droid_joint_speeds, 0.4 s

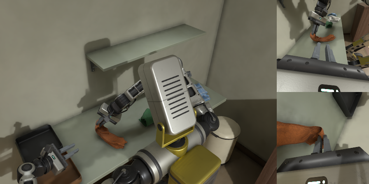R joints 125 10 -120 105 -97 36 -28, 465 81 82, 46 42 -78, 58 53 62, 7. L joints 79 99 -82 112 164 -64 69, 353 275 141, 20 -94 -28, -91 -8 -40, 17. Torso joints 224. Base. Camera -303 468 917, 61 -52 -60, -65 -76 0

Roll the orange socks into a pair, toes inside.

[-0.31, -0.28, 0.04, -0.59, 0.32, 0.06, -0.51, 0.93, 0.00, 0.00, 0.00, 0.00, 0.00, 0.00, 0.00, 0.84, 0.000, 0.000, 0.000, 0.000]
